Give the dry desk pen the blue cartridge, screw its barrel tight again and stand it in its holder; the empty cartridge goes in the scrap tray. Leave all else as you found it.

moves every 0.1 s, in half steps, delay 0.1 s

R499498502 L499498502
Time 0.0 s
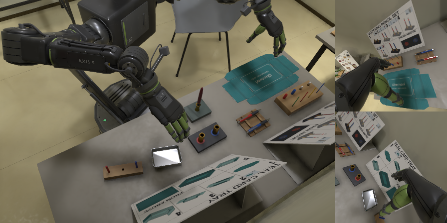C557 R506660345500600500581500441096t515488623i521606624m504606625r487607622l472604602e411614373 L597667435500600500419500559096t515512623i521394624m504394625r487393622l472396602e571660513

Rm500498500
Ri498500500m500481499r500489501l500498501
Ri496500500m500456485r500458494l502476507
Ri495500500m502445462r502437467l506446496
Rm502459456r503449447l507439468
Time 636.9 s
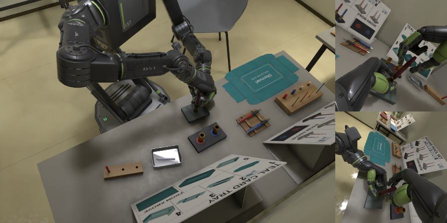C557 R536690395500600500599500513022t515528624i524566625m506566625r490540566l478539559e446619361 L537708396444531424420500559005t515468625i516439626m507457574r490459566l479461559e524716518

Rt500504500i500495500m500495500 Lt500496500i500501500
Rt500504500i500495500m500495500 Lt500495498i500505498m500500499
Rt500504500i500495500m500495500 Lt501491497i501510497m500500497r500500497l500500498
Rt500504500i500495500m500495500 Lt501490496i502512496
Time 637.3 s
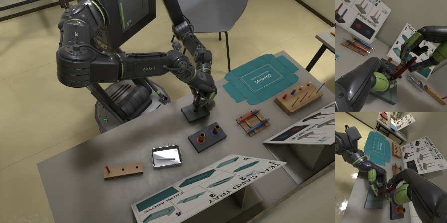C557 R536690395500600500599500513010t515534624i524559625m506559625r490540566l478539559e446619361 L537708396444531424420500559000t515464625i516441626m507457574r490459566l479461559e524716518

Rt500499500i499500500m500495500 Lt501489496i502512496m500500497r500500497l501500497
Rm500495500 Lm500500497r500500497
Rt500506498i499496499m500499499 Lm500500497l501500498
Rt501513496i499493498m500498498r500500498l501500498 Lt501493498i501507498m500500497r500500497l500500498
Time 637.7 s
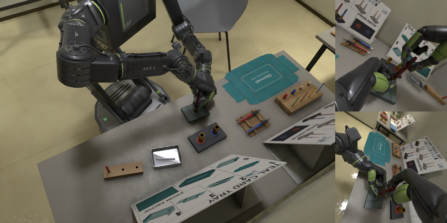C557 R536690395500600500599500513008t515533625i524558626m507554626r490540566l478539559e446619361 L537708396444531424420500559000t515463624i516443625m507456570r490459562l479461556e524716518

Rt500510498i500495499m500500499r500500497 Lm500500497l500500498
Rt501510497i499495498m499498498l501500497 Lm500500497r500499497l500499498
Rt501510497i499494498m499497498r500500497
Rt501511497i498493498m499496498r500500497l500500498
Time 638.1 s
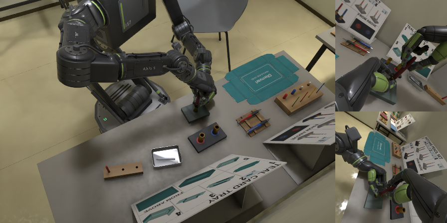C557 R536690395500600500599500513005t515536624i524557626m506555625r490540563l479539557e446619361 L537708396444531424420500559000t515463624i516442626m507456567r490459559l479460554e524716518

Ri498492497m500497499l500500498
Ri498491497r500500497l500501498
Rl500501498
Rt502511496r500501497l500501498
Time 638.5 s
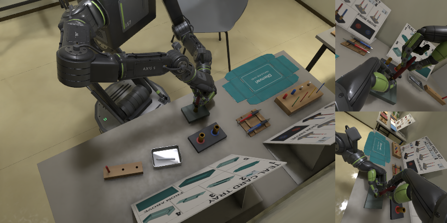C557 R536690395500600500599500513004t515537624i524557626m506553624r490540560l479540554e446619361 L537708396444531424420500559000t515463624i516442626m507456566r490459558l479460553e524716518

Rl500501498
Rt502512496i498491497l500501498
Rr500501499
Ri498490496m500497499l500501499
Rr499501499
Rt502515495i497489496m500496498r499501499 Li501509497m500499499r500499499l500499499
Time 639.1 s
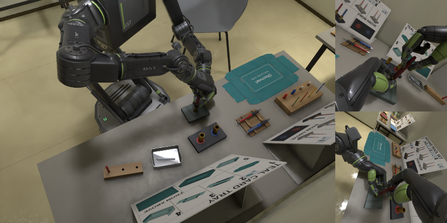C557 R536690395500600500599500513003t515537624i524557626m506553625r490542557l478542551e446619361 L537708396444531424420500559000t515464624i516442626m507456566r490459558l479460553e524716518

Ri497489496r499501499 Lt501492498
R499498502500508500500t503516494i497488496 Lm500499499
R499498502500522500500r500501500e508484508 Lm500500499
R499498502498532501500t503516494i497487495
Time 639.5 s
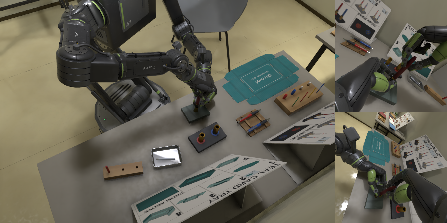C557 R536690395500600500600500508003t515537624i524557626m506553624r490542556l478542551e446619361 L537708396444531424420500559000t515464625i516442626m507455565r490458557l479459552e524716518

R499498504498536501500
R501498502500536500500
R501496502500536500500
R501496502500538500500
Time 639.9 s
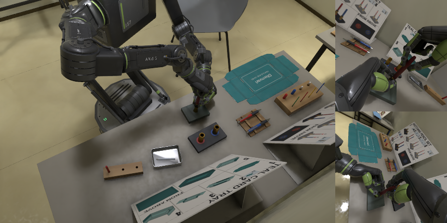C557 R536690395500600500598500481002t514537624i524557626m506553624r490543556l478542551e449616363 L537708396444531424420500559000t515463625i516442626m507455564r490458557l479459552e524716518

R501498502500538500500e524490512
R499498502500536500500
R499498502500536500500
R499498502500528500500
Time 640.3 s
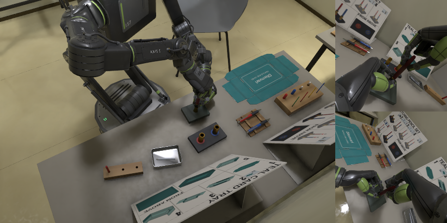C557 R536690395500600501589500455002t514537624i524557626m506553624r490543556l478542551e453614365 L537708396444531424420500560000t515463624i516442626m507455564r490458557l479459552e524716518

hold
hold
hold
Rt506516494i497487494
hold
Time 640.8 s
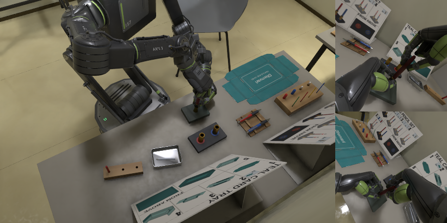C557 R536690395500600501585500447002t514537624i524557626m506553624r490543556l478542551e456614366 L537708396444531424420500560000t515463624i516442626m507455564r490458557l479459552e524716518

hold
hold
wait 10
Rt507516494i497486494m500497499
Li502510496m500500499r500499499l500500499
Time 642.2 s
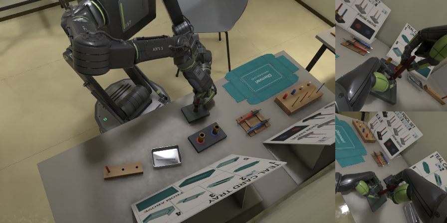C557 R536690395500600500585500447002t514537624i524557625m506553624r490543556l478542551e456614366 L537708396444531424420500560000t515463624i516442626m507455564r490458557l479459552e524716518

Lt501492497i502511496
hold
hold
hold
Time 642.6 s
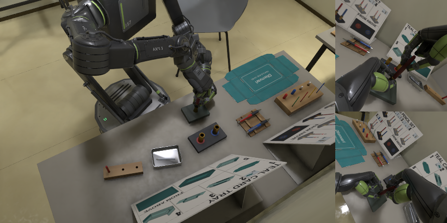C557 R536690395500600501585500447003t515537624i524557625m506553624r490543556l478542551e456614366 L537708396444531424420500560000t515463624i516442626m507455564r490457557l478459551e524716518

hold
Rt507519493i497484494m500496499
Rt507521492i497483493m500495498
hold
Rt507521491i495483492
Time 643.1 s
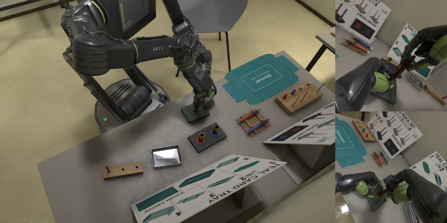C557 R536690395500600501585500447001t515538624i526556626m507552625r490543556l478542551e456614366 L537708396444531424420500560000t515463624i516442625m507455563r490457557l478459551e524716518

Ri494482492m499496498
hold
Lt502491498i502513496
Lt502487496i502516494
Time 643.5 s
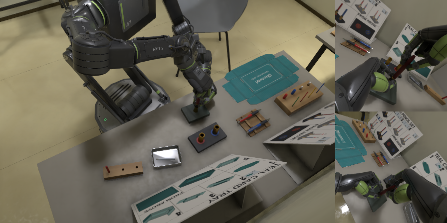C557 R536690395500600501585500447001t515538624i525557626m506551624r490543556l478542551e456614366 L537708396444531424420500560000t515463624i516442626m507455563r490457557l478459551e524716518

Lt502486496i503517494
Li503517493r499500499
hold
Ri495480491m500499499
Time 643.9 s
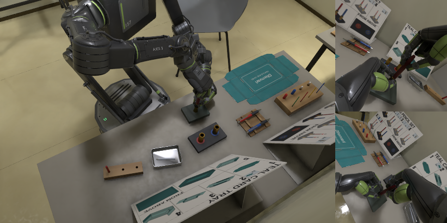C557 R536690395500600501585500447000t515539623i525557626m506551624r490543556l478542551e456614366 L537708396444531424420500560000t515462624i516442626m507455563r490457556l478459551e524716518

Rt507513495i496485494m500502501
R500498500498502501500
R500498500498512501500t501512496i494496499m500495498 Lt502483493i504520491
R501498502500524500500t500513496i496494498m500494497 Lt502480492i505523490
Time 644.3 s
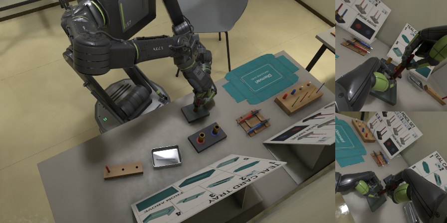C557 R536690395500600500584500446000t517542622i526553625m505552624r490543556l478542551e456614367 L537708396444531424420500559000t516462624i516442626m507455563r489457556l478459551e524716518

R501498502500528500500t500514495i496491497m500493496 Lt502478490i504527487
R499500502500528500500t501516493i496489495m500492495e525492514 Lt501476489i504531484
R499500502500528500500t502516492i496489495 Lt503473487i507533482m500499499
R498500501500526500500t502517492i496489495m501491495 Lt503474488i507532483
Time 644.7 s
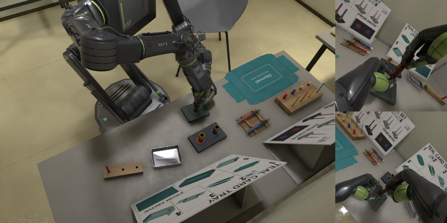C557 R536690395500600500571500430000t515544622i525554625m505552624r490543556l478542551e460613369 L537708396444531424420500560000t516461624i516442626m507455563r489457556l478459551e524716518

R500498500500520500500t503516493i496489496 Lt502479491i505528487
R500498500500514500500 Lt502476489i506530484
R501498502500510500500 Lt503473487i507533482
R501498502500510500500 Lt503472486i507535480
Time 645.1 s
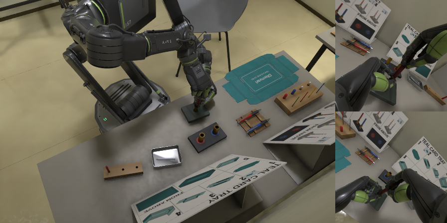C557 R536690395500600500561500421000t515544622i526554625m505553624r490543556l478542551e464612371 L537708396444531424420500560000t516460624i516442626m507454562r489457556l478459551e524716518

R500498500500510500500
R500498500500508500500 Li507534481
R501498502500508500500
R499498502500500500500
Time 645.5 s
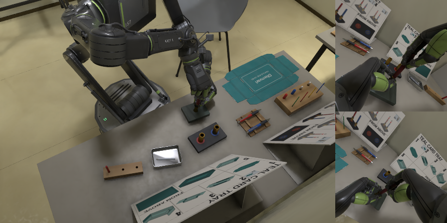C557 R536690395500600500556500417000t515545622i526554625m506553625r490543556l478542551e466612372 L537708396444531424420500560000t516460624i516442626m507454562r489457556l478459551e524716518

hold
L498498501
R500498500
hold
Lt503473488i507534482
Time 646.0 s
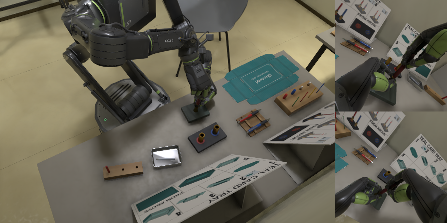C557 R536690395499600500556500417000t515545622i526554626m506553625r490543556l478542551e466612372 L537708396444531424420500560000t516460624i516442626m507454562r489457556l478459551e524716518

Lt501481492i505527487m500500499r500499499l500499499
Lt500489496i503519492
Lt500486495i504522490
Lt501483493i505525488
Lt501479491i505528486m500500501
Li504527487
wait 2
Lt501481492i504526488
Lt501482493i504525489
Lt501483493i504524489l501500501
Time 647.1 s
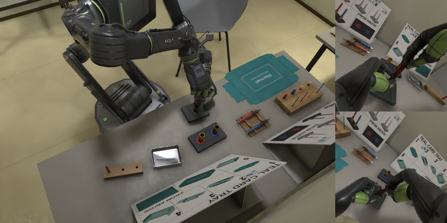C557 R536690395499600500556500417000t515545622i526554626m506553625r490543556l478542551e466612372 L537708396444531424420500560000t516461624i517442626m507454562r490456555l478458550e524716518

Lt501484494
R498498501500504500500
R499498502500508500500
R497500505500512500500 Lt500485494i504523490
R497498505500514500500
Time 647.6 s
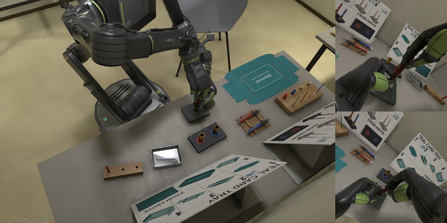C557 R536690395499600500553500415000t515545622i526554626m506553625r490543556l478542551e466612372 L537708396444531424420500560000t516461624i516442626m507454562r490456555l478458551e524716518

R497498505500514500500 Lt500490497i503517493
R497498505500514500500 Lt500488496i501519492
R497500505500514500500 Lt500486495i501521491
R499500504500514500500 L501496502t501483494i503523490
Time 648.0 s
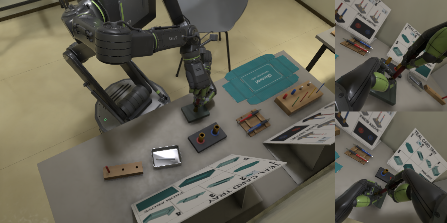C557 R535690396500600500543500410000t515545622i526554626m506553625r490543556l478542551e469612374 L537708396443531424420500560000t515462624i516443625m507454562r490456555l478458551e524716518

R499498504500514500500 Lt502485495i504520492
R501498502500514500500 Lt502487496i503518493
R501498502502514499500 Lt501492498i500512496
R499500502502514499500 Lt500490497i498514494
